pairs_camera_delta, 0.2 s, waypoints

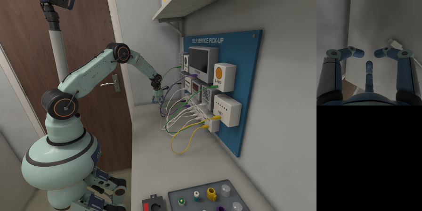R 10 -30 1236, 13 69 71, -8 72 -69, 27, tips 0 -21 133, 18 11 132, -18 11 133. Base. Camera 539, -9 -90 -42

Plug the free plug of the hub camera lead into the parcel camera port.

position x=+22 y=+13 z=-8 rotation rx=+0.1 ry=+0.1 rz=-0.2 grip=+1 index index_x=+0 index_y=+0 index_z=+0 middle middle_x=+0 middle_y=+0 middle_z=+0 | base forward=+0 left=+0 turn_left=+0.0
